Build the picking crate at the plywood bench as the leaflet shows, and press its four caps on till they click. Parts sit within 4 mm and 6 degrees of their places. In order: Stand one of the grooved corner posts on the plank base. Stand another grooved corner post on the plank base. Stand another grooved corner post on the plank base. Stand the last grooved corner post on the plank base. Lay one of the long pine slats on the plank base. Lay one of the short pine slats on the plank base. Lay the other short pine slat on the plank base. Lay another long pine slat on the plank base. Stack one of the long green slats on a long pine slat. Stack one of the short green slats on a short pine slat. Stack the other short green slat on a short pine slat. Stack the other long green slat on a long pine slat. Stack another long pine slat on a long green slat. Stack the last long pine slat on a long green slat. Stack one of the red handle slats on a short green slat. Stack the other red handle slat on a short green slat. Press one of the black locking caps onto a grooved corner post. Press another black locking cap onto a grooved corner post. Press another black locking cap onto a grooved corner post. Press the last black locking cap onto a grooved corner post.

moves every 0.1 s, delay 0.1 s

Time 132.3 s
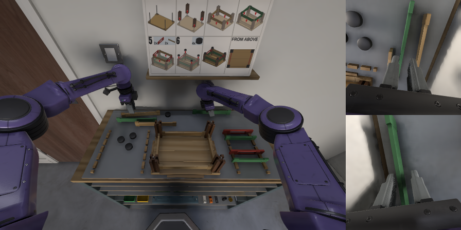C547 R559643385539591515498518402032e573573303 L441624370500600500501500600020e407557294

R500500500499500500494
hold
R500500500
hold
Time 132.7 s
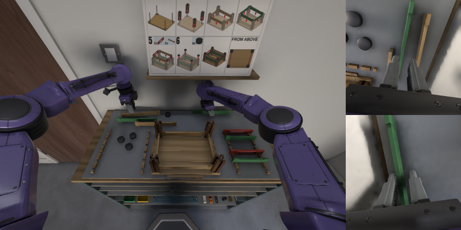C547 R559643385538591515498517401026e573573303 L441624370500600500501500600020e407557294

hold
R501499500501500500491
hold
hold
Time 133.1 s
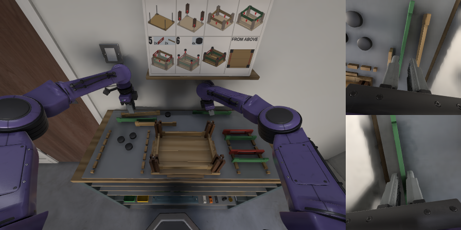C547 R559643385538591515498517402017e573573303 L441624370500600500501500600020e407557294

R500500500
hold
R499500500500500500493
hold
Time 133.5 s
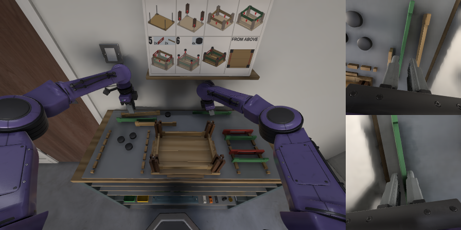C547 R559643385538591515498518402009e573573303 L441624370500600500501500600020e407557294

R500500499
hold
R500500500500500500490
R500500500
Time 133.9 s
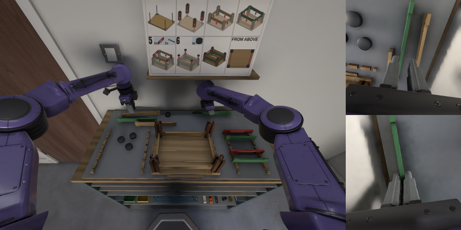C547 R559643385538591515498518402007e573573303 L441624370500600500501500600020e407557294

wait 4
R500499500
R499498500502499500500
R499497500503498500500
R499496500505498500500
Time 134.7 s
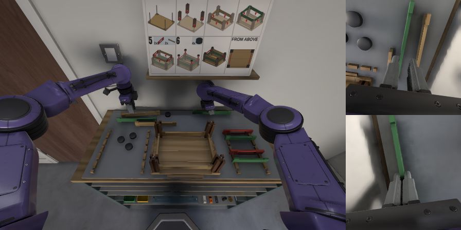C547 R559643385539591516498519402007e574572303 L441624370500600500501500600020e407557294

R499496499506497499500
R499495499506497499500
R497495499506497499500e514495495
R496495498507497500500
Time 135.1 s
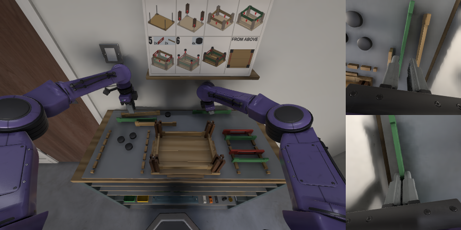C547 R558641385539589524502525403007e578570302 L441624370500600500501500600020e407557294

R495494497507497500500
R494494496508496500500
R490493493508495500500
R487494490508495500500
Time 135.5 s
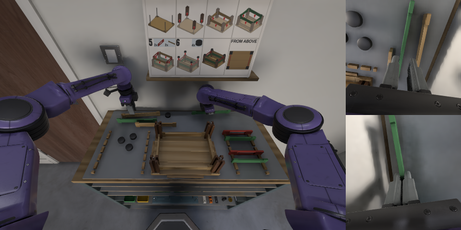C547 R557641384538587533505533406007e583569300 L441626370500600500501500600020e407557294

R481493485507495500500
R478493481
R474490478502497500500
R473486476499498500500
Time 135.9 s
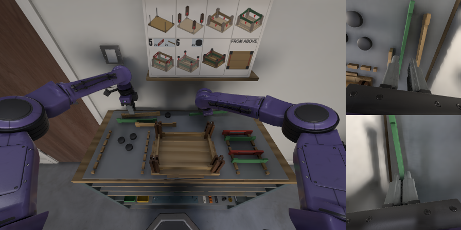C547 R550639379536584541510540409007e585564298 L441626370500600500501500600020e407557294

R474482475497499500500e496487498
R475479476495500500500
R475478476494501500500
R474476478493501500500
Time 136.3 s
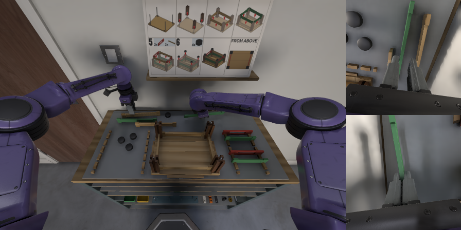C547 R542632371535585539512538408007e583559298 L441625370500600500501500600020e407557294

R474477478492501500500
R475477478492501500500
R476476478491502500500e484486500
R476476477491503500500e482487500
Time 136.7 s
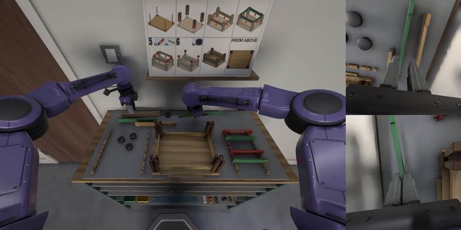C547 R533625363535588532510530405007e578553298 L441625370500600500501500600020e407557294

R475476477491503499500e479487500
R474477477491503499500
R474476478490503499500
R475477478490503500500
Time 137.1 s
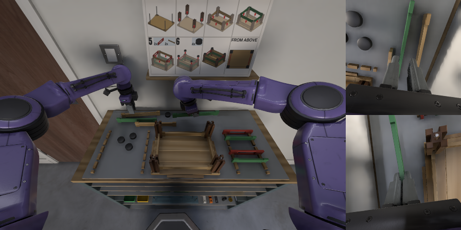C547 R525617356537590521507520402007e571548297 L441625370500600500501500600020e407557294

R477478478490503500500
R478480478490504500500
R480483480491504500500
R482486482492504500500
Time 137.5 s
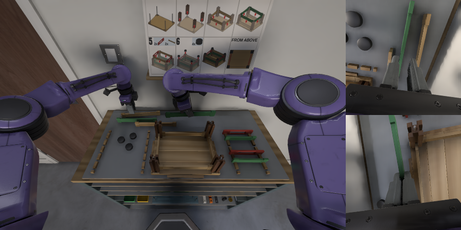C547 R517609348538592509503509400007e564544296 L441625370500600500501500600020e407557294

R485492485493503500500
R488498488494502500500
R492504492e494504503
R495509495498501500500
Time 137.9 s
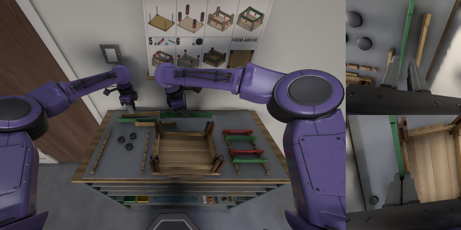C547 R512607344538593501500501400007e559543296 L441625370500600500501500600020e407557294

R498512497
R500513498
R500511499
R500509500
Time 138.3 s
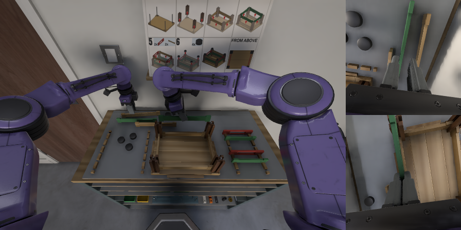C547 R511611342538593499499500400007e559545297 L441625370500600500501500600020e407557294

R500506500
hold
hold
hold
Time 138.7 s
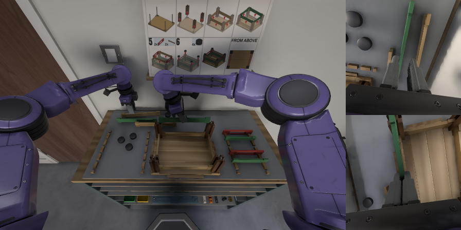C547 R511613343538593499500500400007e559546297 L441625370500600500501500600020e407557294

hold
R501500499
R502501499
R502503499
R501503499
R500504500
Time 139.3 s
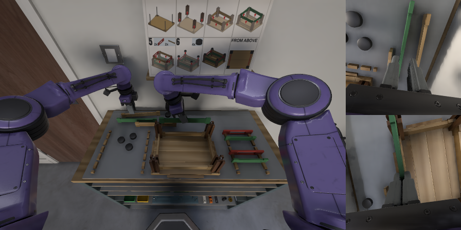C547 R512614342538593499500500400007e560546297 L441625370500600500501500600020e407557294

R500505500
R500506500
R500506500
R500504500
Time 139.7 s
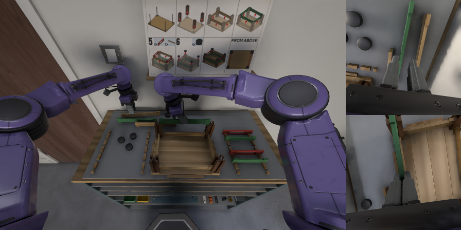C547 R512616342538593499500500400007e560547298 L441625370500600500501500600020e407557294

hold
R500501499
hold
hold
hold
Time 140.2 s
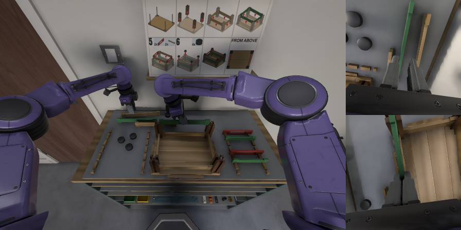C547 R512616342538593499500500400007e560547298 L441625370500600500501500600020e407557294

R500502500
R500505500
R500510500
R500515500e501510504
R500521500e501513505
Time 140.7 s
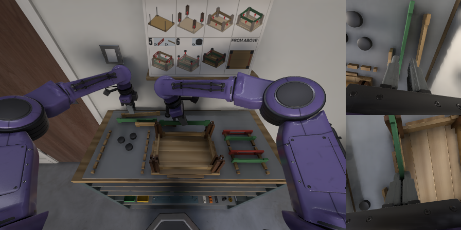C547 R512619342538592499500500400007e559548298 L441625370500600500501500600020e407557294

R500525500e500515506
R500526500e500514505
R500524499e500512505
R500519499e500510504
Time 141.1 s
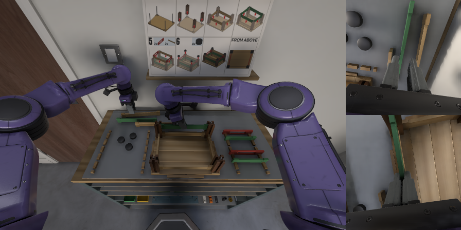C547 R512627342538592499499499400007e559553300 L441625370500600500501500600020e407557294

R501514500
R500510500
R500507500
hold
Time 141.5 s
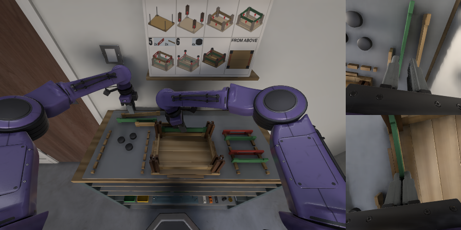C547 R512632342538593499500499400007e559555301 L441625370500600500501500600020e407557294

hold
hold
hold
R500500500500500500517
hold
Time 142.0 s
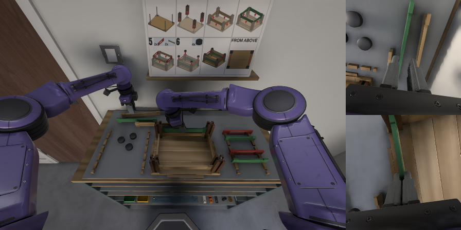C547 R512632342538593499500500400015e559555301 L441625370500600500501500600020e407557294

hold
hold
R500498500
R500494499
R500488499
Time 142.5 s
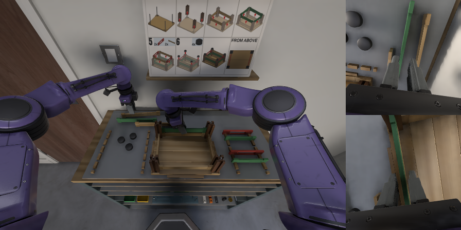C547 R512631342538593499500500400024e559555301 L441625370500600500501500600020e407557294

R500480500
R500474500
R500471500
R500473500e501488495
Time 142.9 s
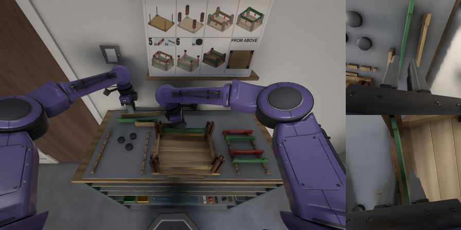C547 R512623342538593500500500400024e559551299 L441625370500600500501500600020e407557294

R500479500e501492497
R500487500
hold
hold
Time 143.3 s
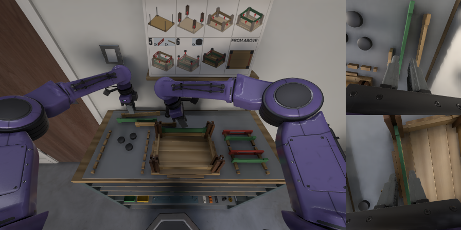C547 R512619342538593500500500400024e560549299 L441625370500600500501500600020e407557294

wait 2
R502498499
R505495499500500501500
R509491499500500503500
R514488498500500504504
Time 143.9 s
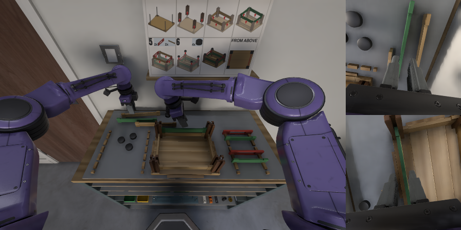C547 R513618342537593500500500400024e562548298 L441626370500600500501500600020e407557294

R521485498500500506500
R528484496500500507500
R536483496500500508500e548496487
R544485496500500508500e554500484
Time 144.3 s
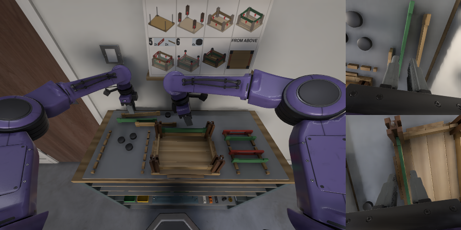C547 R520613341531595500500500400028e574545295 L441626370501600500501500600020e407557294

R552487496500500509500e559504480
R558490496500500509503e560507476
R561494496499500509500e560512472
R564496497499500508495e557515469
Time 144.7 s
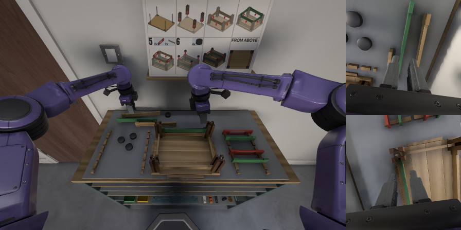C547 R537608340521598500500500400031e594547287 L441625370501600500501500600020e407557294

R565498496499500508500e553518467
R565499496500501507500e549520465
R563501495500501507500e543521465
R560502496500500506500e536521467
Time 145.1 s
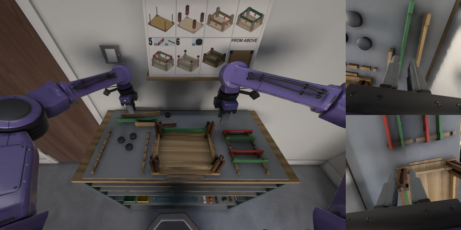C547 R558608339511599500500500400026e611554276 L441626370501600500501500600020e407557294

R554505497499500505500e529521470
R547510498499500505500
R539516499500500504500
R533522499500500503500
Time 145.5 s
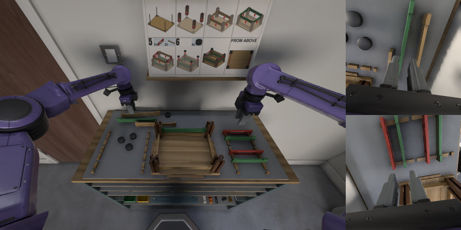C547 R576610338504600500500500400026e620560267 L441625370500600500501500600020e407557294

R526528499500500502500
R520534498500500502500
R513537499
R508538499
